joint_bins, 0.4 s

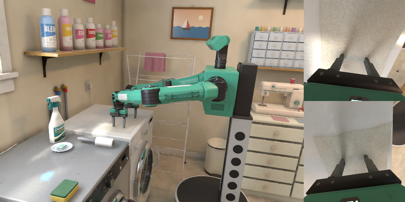R joints 73 8 -77 68 -110 93 151, 671 18 15, 0 0 -100, -100 6 0, 61. L joints 87 35 -101 79 90 -77 -47, 687 226 13, 0 0 -100, -100 2 0, 65. Torso joints 616. Camera 148 1584 603, 22 -94 -27, -97 -24 4

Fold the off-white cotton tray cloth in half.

127 127 127 127 127 127 128 134 128 128 128 128 128 128 128 150 128
